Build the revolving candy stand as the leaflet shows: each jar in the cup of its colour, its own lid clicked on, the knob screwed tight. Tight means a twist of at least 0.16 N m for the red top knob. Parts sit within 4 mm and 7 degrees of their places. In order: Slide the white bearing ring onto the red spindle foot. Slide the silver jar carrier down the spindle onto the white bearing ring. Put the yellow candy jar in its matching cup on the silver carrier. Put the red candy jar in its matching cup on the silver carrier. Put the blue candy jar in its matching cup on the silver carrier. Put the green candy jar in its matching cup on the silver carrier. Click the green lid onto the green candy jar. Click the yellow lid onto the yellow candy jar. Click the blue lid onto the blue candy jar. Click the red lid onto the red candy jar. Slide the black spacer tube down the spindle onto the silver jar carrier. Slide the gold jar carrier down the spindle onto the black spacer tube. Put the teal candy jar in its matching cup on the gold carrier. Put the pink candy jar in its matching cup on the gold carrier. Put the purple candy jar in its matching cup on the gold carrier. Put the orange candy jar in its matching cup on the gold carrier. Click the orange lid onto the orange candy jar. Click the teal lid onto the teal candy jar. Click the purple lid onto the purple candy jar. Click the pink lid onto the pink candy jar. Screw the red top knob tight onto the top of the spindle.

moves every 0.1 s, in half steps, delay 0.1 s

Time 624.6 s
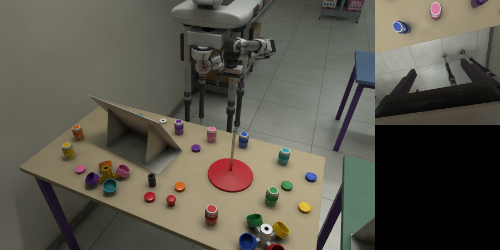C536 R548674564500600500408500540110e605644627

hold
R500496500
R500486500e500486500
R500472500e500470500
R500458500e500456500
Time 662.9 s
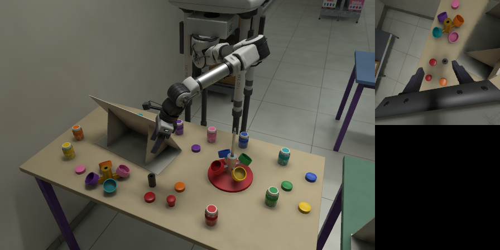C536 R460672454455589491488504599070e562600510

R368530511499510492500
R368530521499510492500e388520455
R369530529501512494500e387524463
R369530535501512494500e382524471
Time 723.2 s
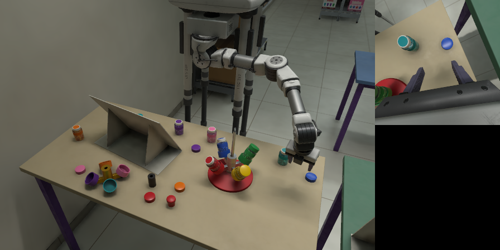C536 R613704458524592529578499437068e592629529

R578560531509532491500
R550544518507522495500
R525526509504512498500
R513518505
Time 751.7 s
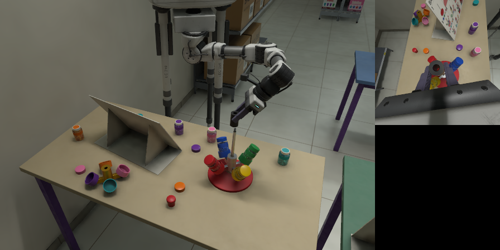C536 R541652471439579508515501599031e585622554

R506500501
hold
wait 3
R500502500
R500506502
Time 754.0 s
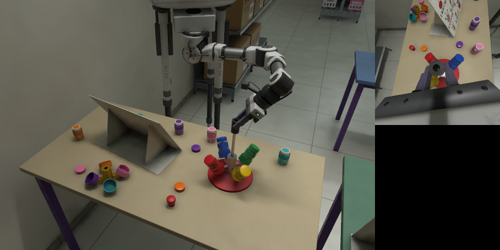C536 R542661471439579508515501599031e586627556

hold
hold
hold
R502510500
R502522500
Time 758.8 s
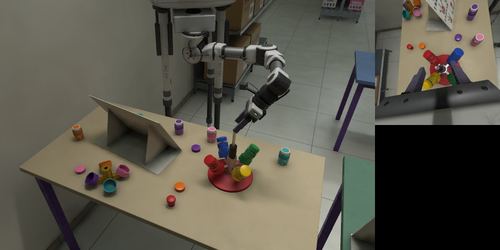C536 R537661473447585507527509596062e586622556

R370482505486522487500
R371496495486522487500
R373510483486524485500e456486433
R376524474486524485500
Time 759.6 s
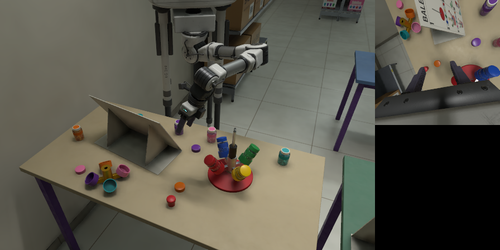C536 R489664469466594505557516580062e568616533

R377542480490526485500
R376542486490526485500
R376542490490524485500
R377542496492524485500
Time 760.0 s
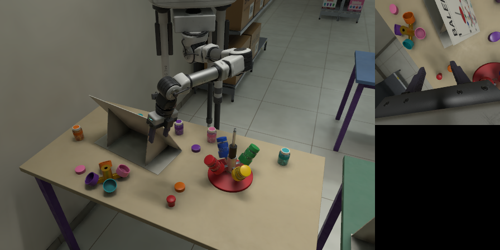C536 R461674464479598503574514566062e543615516

R379542500492524485500
R379544500494524485500
R379546500494524487500
R379550500496522486500
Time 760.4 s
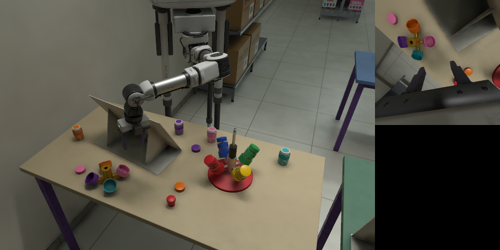C536 R436682465490599502585508552062e517618508

R385556499497520488500
R398570502497518488500
R416578504497514490500
R448570504498508496500
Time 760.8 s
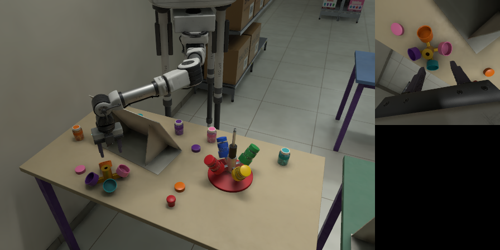C536 R416693465498600501592502540062e497624507

R478550499
R496530498
R496518500
R498508500
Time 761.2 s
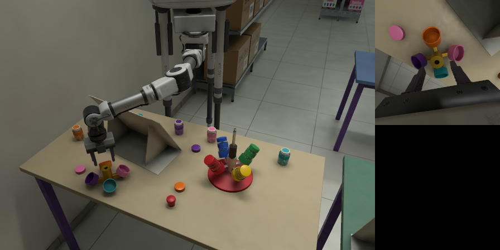C536 R409704466500600500593500537062e488630507

hold
hold
hold
hold
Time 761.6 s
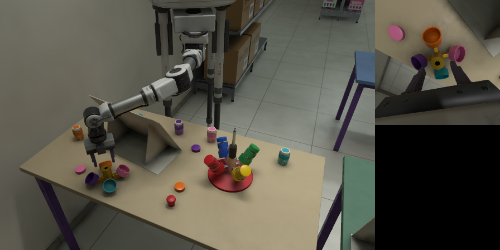C536 R409705466499600500593501537062e488631507

R500514500
R500530500
R500546500
R500550498
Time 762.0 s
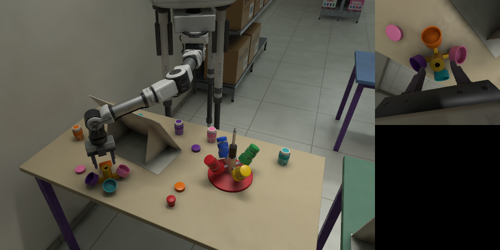C536 R409710466499600500593501537062e487633507

R500540498
R500526500
R500516500
R500512500
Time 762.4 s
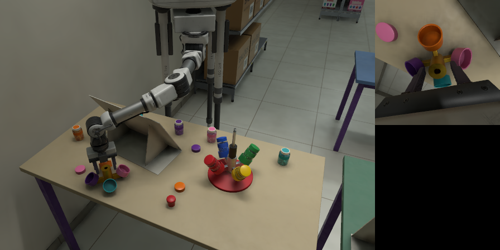C536 R409716465499600500593501537062e486636507

hold
hold
R500500500
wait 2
R500502500500500500460
R500500500500500500460
R500500500500500498460
hold
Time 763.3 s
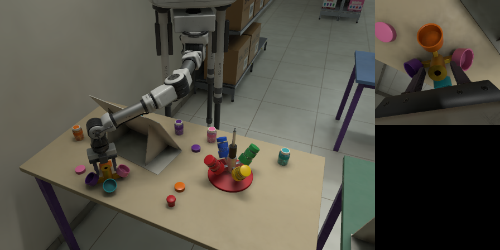C536 R408717465499600500593501537062e486637508

hold
R502500498500500500460
R500500500500500502462
hold
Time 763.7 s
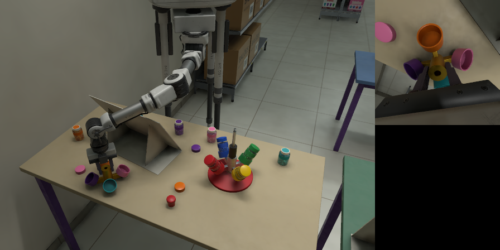C536 R408717465500600500593500537038e485637508

R500488500500500500500
R500466498
R505440493500496500500
R521422488500488500500
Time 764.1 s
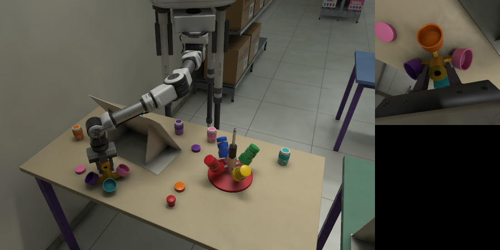C536 R408715465500600500593500537038e486636508

R544416481500480500500
R565412472500472500500
R585410468500466500500
R593410467500462500500
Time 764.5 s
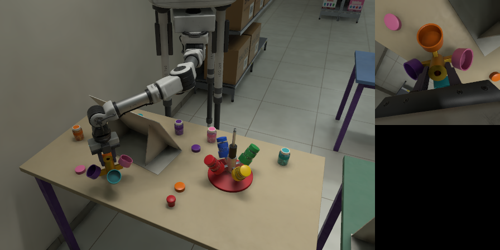C536 R418697461500600500586500551038e498624506

R599414466500460500500
R599416466500460500500
R603418468500460500500
R604422474500458500500
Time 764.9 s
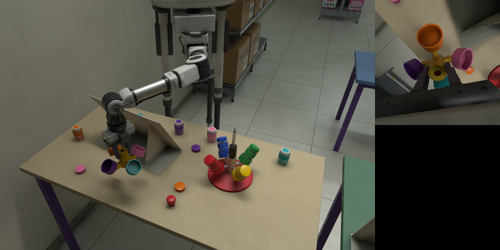C536 R438680454500600500568501573038e513614508

R607424484500456500500
R608426493500456500500e575462525
R609428505500456500500
R611434517500458500500e587468538
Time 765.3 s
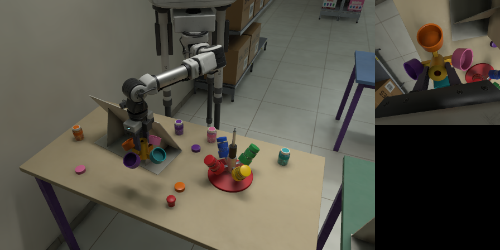C536 R457666450500600499546501589038e524608512

R616440527500458500500e594478543
R619450533500458500500e594482549
R621460536502458500500e591484556
R623468538502458500500e591500556
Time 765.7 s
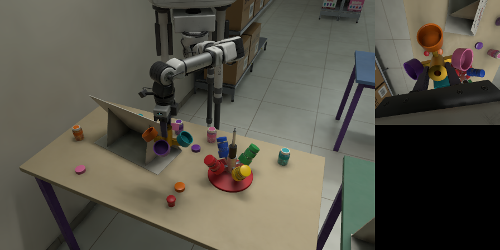C536 R484653455500600499514501599038e548601523

R625474538500458500500e588504560
R625480538500460500500
R625482538500464500500
R629482535502464500500
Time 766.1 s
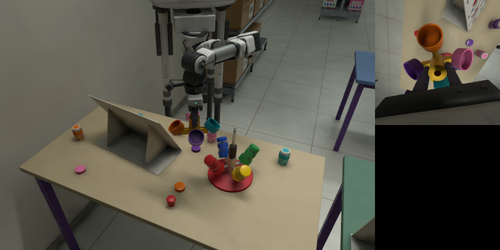C536 R506649462500600499489501599038e562601533

R628484531502470500500
R624488530500478500500
R604496526500486500500
R571502518
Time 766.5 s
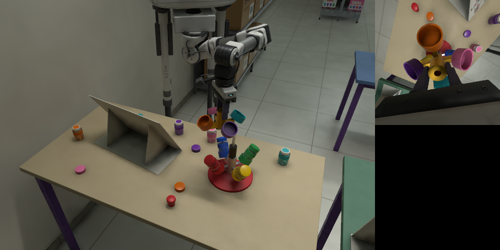C536 R532646468500600499468501595038e574600548

R539504510
R521504506
R511502505
hold
